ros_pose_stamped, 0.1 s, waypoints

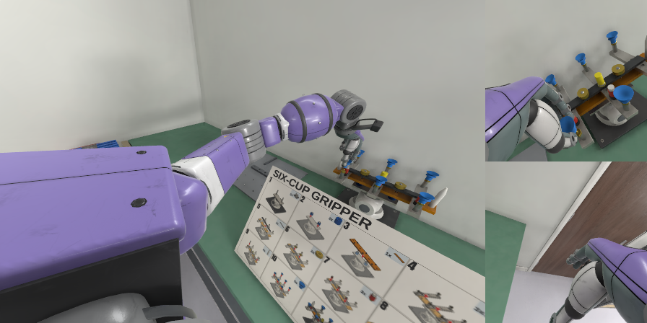R 380 -438 476, 0 0 -100, 98 -18 0, 96, tips 15 -12 123, 21 106 124, 4 106 125, -13 107 122. L 673 346 220, -2 -6 -100, -98 -20 3, 18, tips 15 -29 124, 23 -62 125, 6 -62 125, -10 -42 56. Base. Head 63 32. Camera 127 80 517, 39 76 -52, 89 -45 0
right_pose: {position: {x: 0.3802, y: -0.4378, z: 0.4758}, orientation: {x: 0.767, y: 0.642, z: -0.001, w: 0.000}}
right_gripper: {position: 0.0960}
right_thumb: {thumb_x: 0.0150, thumb_y: -0.0120, thumb_z: 0.1231}
right_index: {index_x: 0.0211, index_y: 0.1057, index_z: 0.1242}
right_middle: {middle_x: 0.0040, middle_y: 0.1062, middle_z: 0.1253}
right_ring: {ring_x: -0.0125, ring_y: 0.1067, ring_z: 0.1216}
left_pose: {position: {x: 0.6730, y: 0.3462, z: 0.2201}, orientation: {x: 0.774, y: -0.632, z: 0.011, w: 0.030}}
left_gripper: {position: 0.0179}
left_thumb: {thumb_x: 0.0152, thumb_y: -0.0290, thumb_z: 0.1239}
left_index: {index_x: 0.0234, index_y: -0.0617, index_z: 0.1254}
left_middle: {middle_x: 0.0059, middle_y: -0.0621, middle_z: 0.1251}
left_ring: {ring_x: -0.0100, ring_y: -0.0423, ring_z: 0.0557}
base: {forward: 0.0000, left: 0.0000, turn_left: 0.000}
head: {pan: 1.101, tilt: 0.550}

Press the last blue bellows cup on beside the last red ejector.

right_pose: {position: {x: 0.3803, y: -0.4379, z: 0.4754}, orientation: {x: 0.767, y: 0.642, z: -0.001, w: 0.000}}
right_thumb: {thumb_x: 0.0149, thumb_y: -0.0119, thumb_z: 0.1231}
left_pose: {position: {x: 0.6727, y: 0.3464, z: 0.2198}, orientation: {x: 0.772, y: -0.635, z: 0.012, w: 0.026}}
left_gripper: {position: 0.0037}
left_thumb: {thumb_x: 0.0167, thumb_y: -0.0465, thumb_z: 0.1186}
left_index: {index_x: 0.0218, index_y: -0.0522, index_z: 0.1224}
left_middle: {middle_x: 0.0053, middle_y: -0.0529, middle_z: 0.1213}
left_ring: {ring_x: -0.0100, ring_y: -0.0423, ring_z: 0.0556}
base: {forward: 0.0001, left: 0.0000, turn_left: 0.000}
head: {pan: 1.099, tilt: 0.550}
